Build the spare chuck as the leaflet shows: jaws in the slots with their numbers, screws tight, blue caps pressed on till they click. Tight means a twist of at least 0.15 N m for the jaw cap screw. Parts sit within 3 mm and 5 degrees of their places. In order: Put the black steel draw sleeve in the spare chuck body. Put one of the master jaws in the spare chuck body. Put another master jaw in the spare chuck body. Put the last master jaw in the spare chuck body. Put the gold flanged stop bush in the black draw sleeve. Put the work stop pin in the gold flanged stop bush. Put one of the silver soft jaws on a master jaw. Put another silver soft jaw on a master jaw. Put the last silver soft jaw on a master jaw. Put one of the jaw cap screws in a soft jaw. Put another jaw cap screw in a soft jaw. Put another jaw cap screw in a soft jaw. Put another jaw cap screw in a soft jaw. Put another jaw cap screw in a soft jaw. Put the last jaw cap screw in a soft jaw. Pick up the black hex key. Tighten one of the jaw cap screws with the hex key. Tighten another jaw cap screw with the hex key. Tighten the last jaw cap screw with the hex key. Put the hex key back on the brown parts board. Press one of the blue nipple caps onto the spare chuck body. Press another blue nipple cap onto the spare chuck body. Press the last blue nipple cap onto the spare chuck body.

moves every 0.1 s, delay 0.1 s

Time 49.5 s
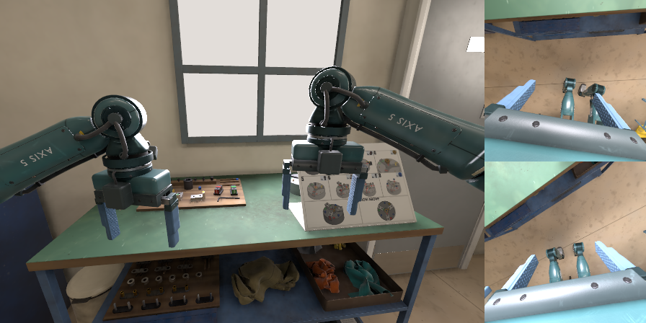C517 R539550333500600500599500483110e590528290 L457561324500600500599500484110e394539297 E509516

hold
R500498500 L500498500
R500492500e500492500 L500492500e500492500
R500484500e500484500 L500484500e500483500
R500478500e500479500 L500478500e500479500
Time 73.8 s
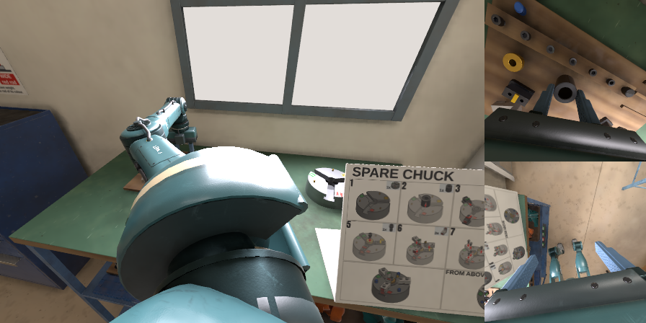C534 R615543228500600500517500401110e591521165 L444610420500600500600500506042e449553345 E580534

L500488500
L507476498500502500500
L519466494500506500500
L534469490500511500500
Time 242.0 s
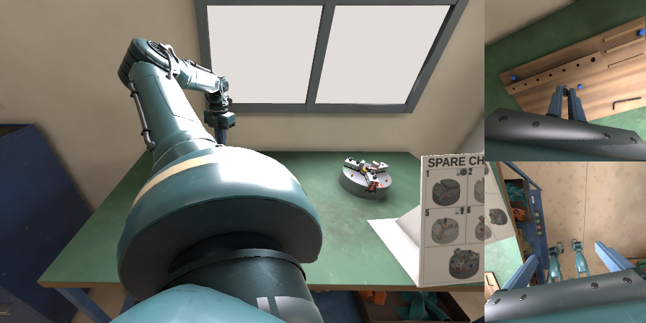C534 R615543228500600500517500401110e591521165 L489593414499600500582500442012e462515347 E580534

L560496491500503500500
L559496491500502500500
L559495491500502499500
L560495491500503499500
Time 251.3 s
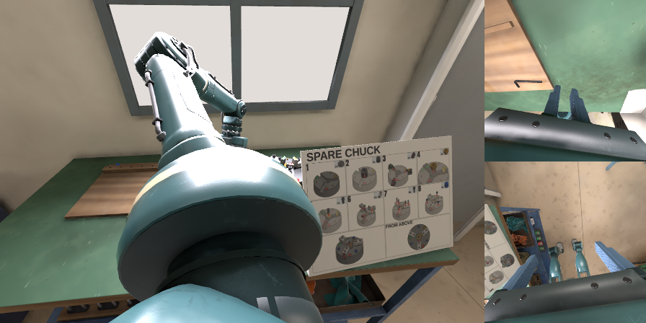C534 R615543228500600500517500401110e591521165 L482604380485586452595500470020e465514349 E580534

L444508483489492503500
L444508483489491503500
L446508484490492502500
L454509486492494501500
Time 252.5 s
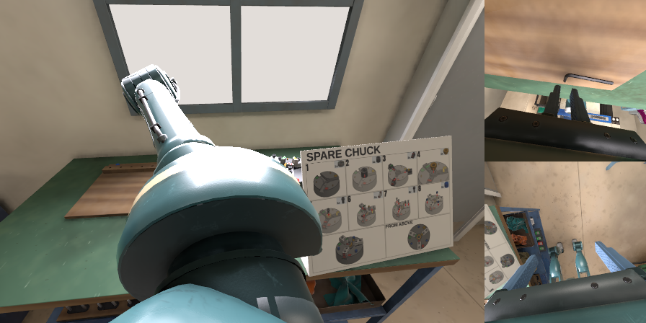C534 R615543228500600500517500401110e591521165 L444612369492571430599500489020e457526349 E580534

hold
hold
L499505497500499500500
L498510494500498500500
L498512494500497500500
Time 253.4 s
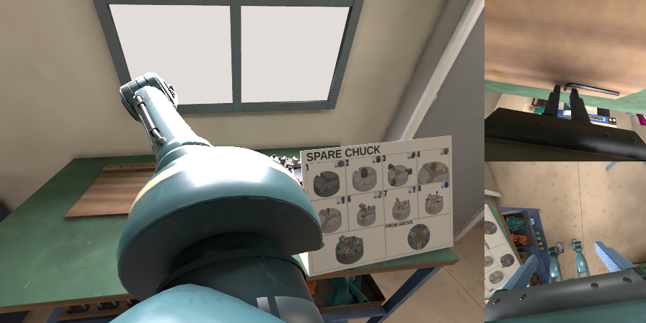C534 R615543228500600500517500401110e591521165 L443618366495571429600500493020e455530349 E580534

L500503500500500500500
hold
hold
L500503500500500500481
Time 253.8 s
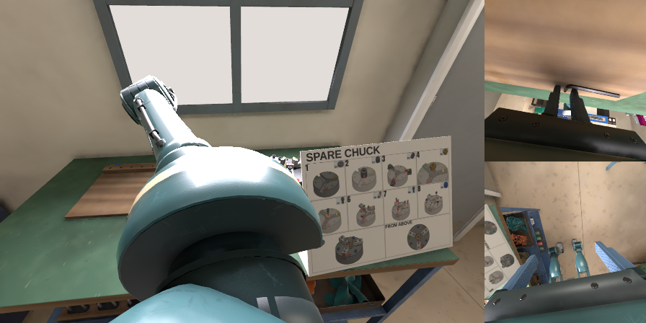C534 R615543228500600500517500401110e591521165 L443618367495570429600500493020e455531349 E580534

hold
hold
hold
hold
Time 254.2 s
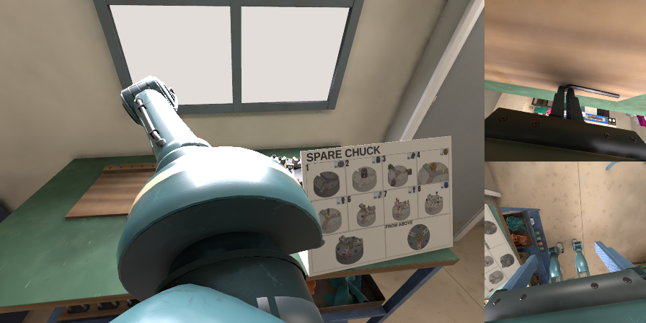C534 R615543228500600500517500401110e591521165 L442618367494570429600501493006e455531349 E580534

hold
L504499500501501499500
L506491501502501499500
L515485505506504499500
L533484512514510498500
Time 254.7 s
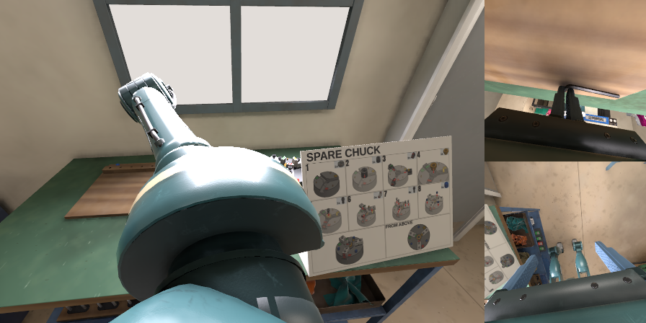C534 R615543228500600500517500401110e591521165 L444616367494572431600501491006e454526347 E580534

L548485518520515496500
L556485521522517494500
L559486522523517493500
L561486523523517491500
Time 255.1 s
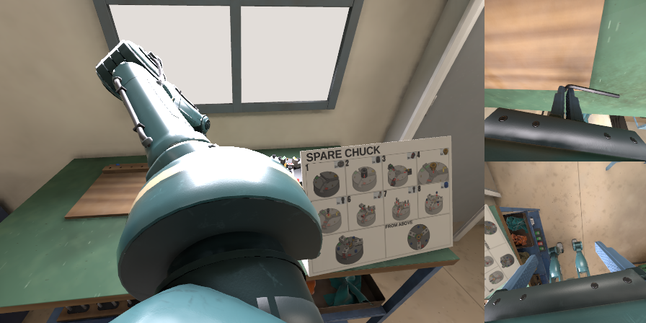C534 R615543228500600500517500401110e591521165 L466610375486590458595500468006e453513341 E580534

L562486523522517489500
L562486522521517488500
L562485522521517487500
L563484521520517485500
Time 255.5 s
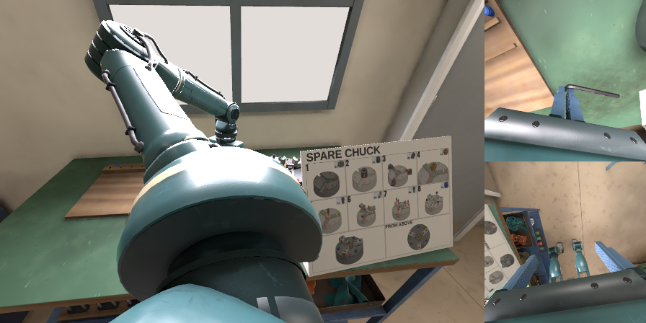C534 R615543228500600500517500401110e591521165 L493604384495600493583500445006e453510339 E580534

L564484521519518483500
L565484521518518482500
L565483520517517482500
L565482519515517481500
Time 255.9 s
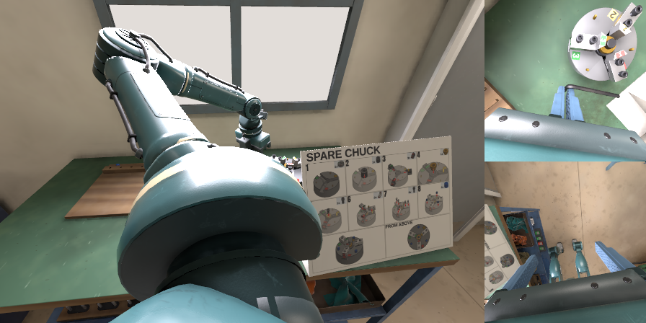C534 R615543228500600500517500401110e591521165 L522597393522596518565500424006e454515342 E580534

L565482518514518479500
L565482518513518478500
L556491515510515481500
L542508511507511485500
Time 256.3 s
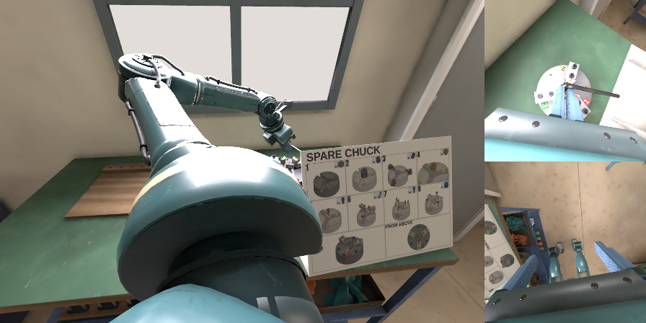C534 R615543228500600500517500401110e591521165 L550589400556579526543499410006e458526349 E580534

L525517507504507491500
L510516504502503496500
L501511502
L499506500
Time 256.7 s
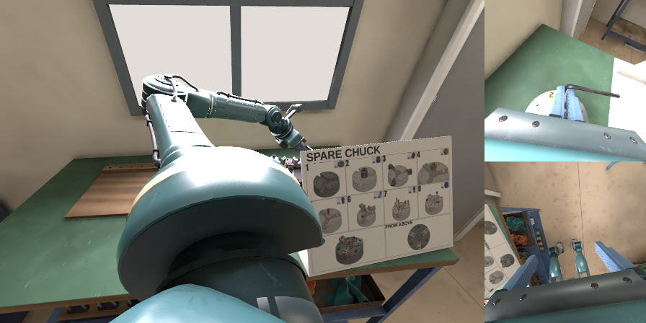C534 R615543228500600500517500401110e591521165 L560594403567570524534500406006e462531353 E580534

hold
L500501500
hold
hold
hold
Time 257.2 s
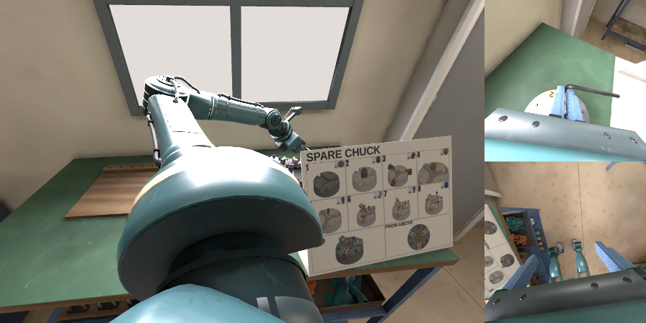C534 R615543228500600500517500401110e591521165 L560595403566571524534500406006e462531353 E580534

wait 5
L500501501500506500500
L501502501499511500500
L502503501499508500500
L501505500500503500500
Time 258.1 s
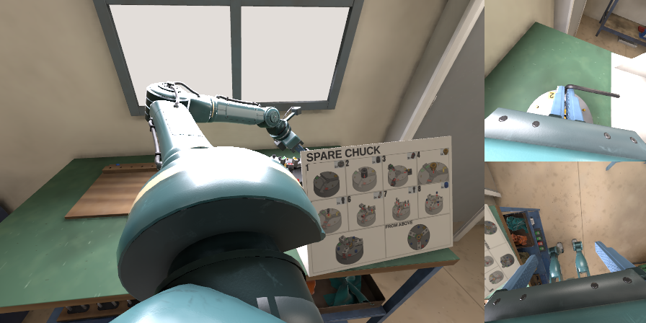C534 R615543228500600500517500401110e591521165 L560596403569571517524499403006e462535353 E580534

L500504499
L500503500
L500503500
L500503500
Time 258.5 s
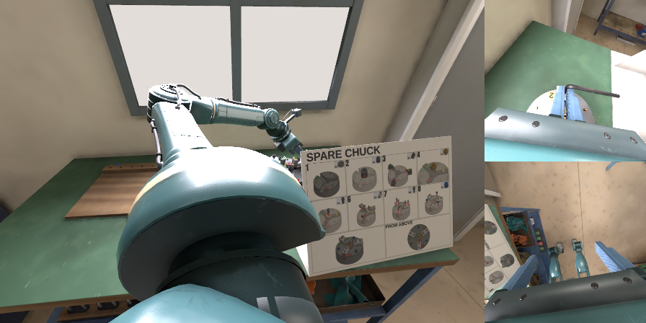C534 R615543228500600500517500401110e591521165 L560598403569571516524499403006e462536354 E580534

L500504500
L500505500
L500506500
hold
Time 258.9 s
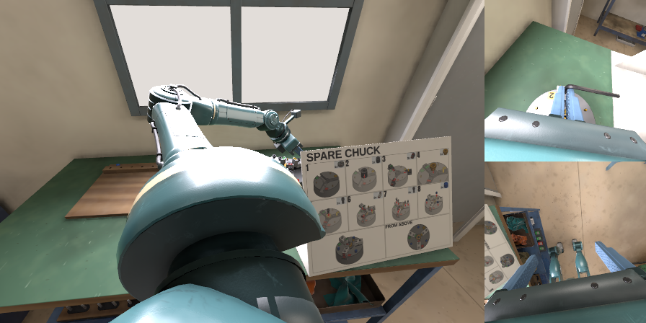C534 R615543228500600500517500401110e591521166 L560598403570570517524500403006e463536354 E580534

hold
L500504501
L500502501
L499502501
L499502500
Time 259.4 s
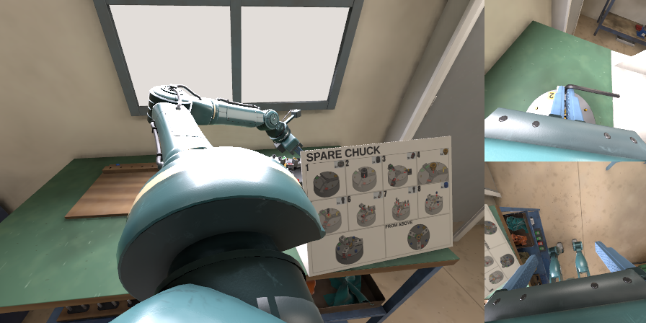C534 R615543228500600500517500401110e591521165 L560598403569570517524499403006e462536354 E580534

hold
L499502499
hold
L500502499
L501502500
L501502500500499500500
L500502500500495500500
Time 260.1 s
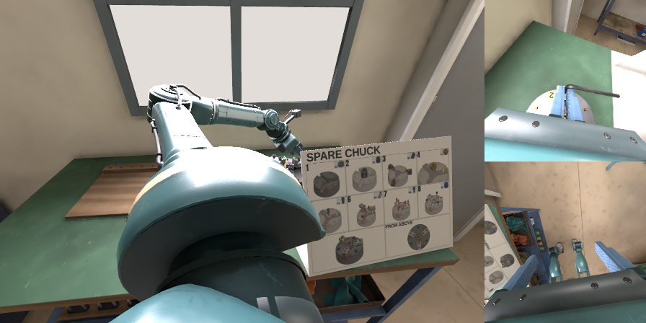C534 R615543228500600500517500401110e591521165 L560598403569570517525500403006e462536354 E580534

L499503500500493501500
L499503500499503501500
L499504500499514501500
L500505500500508501500
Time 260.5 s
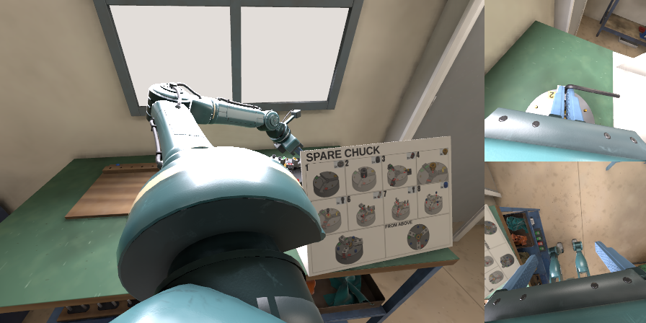C534 R615543228500600500517500401110e591521165 L560598403570570514520499402006e463537354 E580534

L500506500500497501500
L500506500500494501500
hold
L500506500499500501500
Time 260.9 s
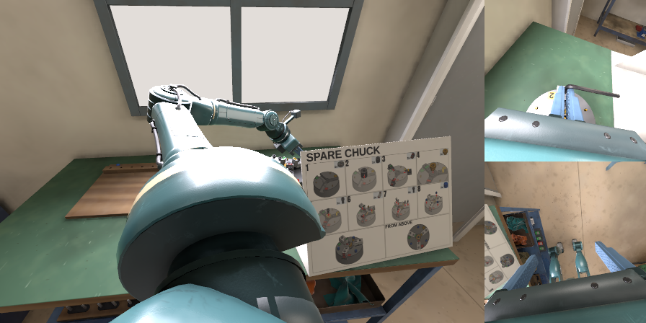C534 R615543228500600500517500401110e591521166 L560598403570570517524500403006e462536354 E580534

hold
hold
L500501500
L500496500
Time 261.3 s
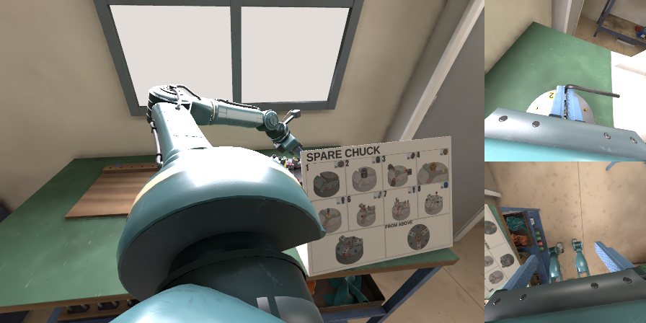C534 R615543228500600500517500401110e591521165 L560598403569570517524499403006e462536354 E580534

L500493500
L500492500
L500495500
hold
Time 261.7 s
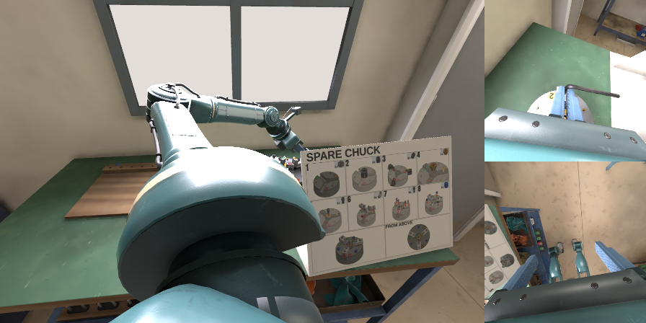C534 R615543228500600500517500401110e591521165 L560595403569571517524499403006e462535353 E580534

hold
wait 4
L500503500
L500505500500499500500
L500505500
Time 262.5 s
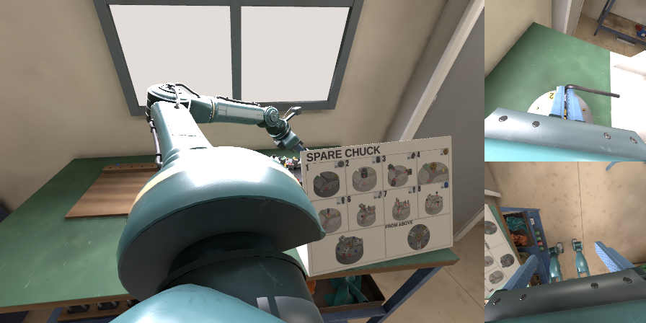C534 R615543228500600500517500401110e591521165 L560596403569571517525499403006e462535353 E580534

L500504500
L500503500
L500503500
L500504500
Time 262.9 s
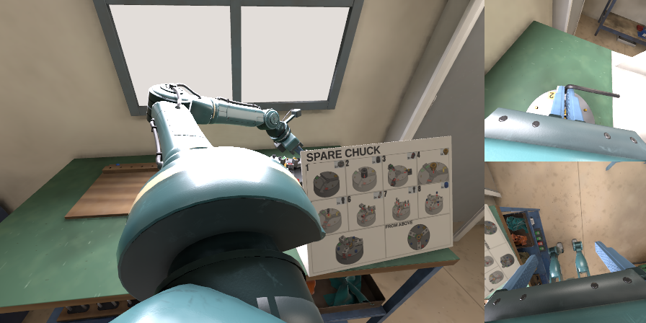C534 R615543228500600500517500401110e591521165 L560598403569571517525499403006e462536354 E580534

L500505500
hold
hold
L500503500
L500502501
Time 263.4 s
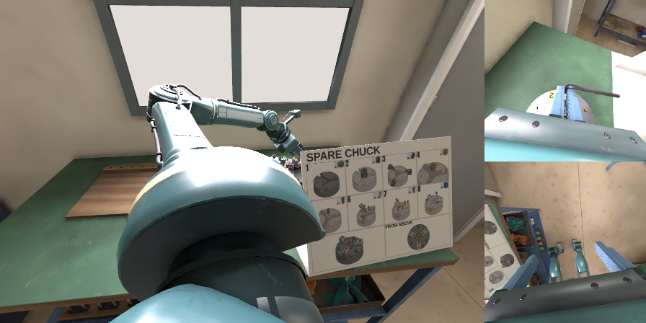C534 R615543228500600500517500401110e591521165 L560598403569570518525500403006e462536354 E580534

hold
L499502500
hold
L499502499
L500502499
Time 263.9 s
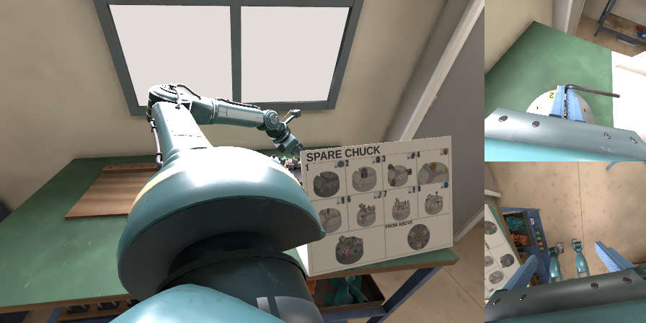C534 R615543228500600500517500401110e591521165 L560598403569570518525499403006e462536354 E580534

hold
L501502500
hold
L500502500500495501500
L500503500500493501500
